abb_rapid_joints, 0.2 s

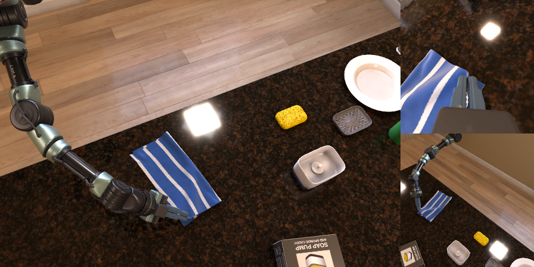R joints 56 71 -78 42 98 -47 -18, 692 -279 955, 69 19 -70, -5 -95 -31, 2. Torso joints 638. Camera 749 -486 1941, -9 44 -89, 94 33 7
MoveAbsJ [55.9,71.3,-77.8,41.7,98.4,-46.5,-18.4], vmax, fine, tool0;
g_MoveTo 2.4;
Set_torso [638.5];

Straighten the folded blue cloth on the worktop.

MoveAbsJ [53.1,69.9,-75.7,35.9,99.6,-46.3,-23.3], vmax, fine, tool0;
g_MoveTo 15.4;
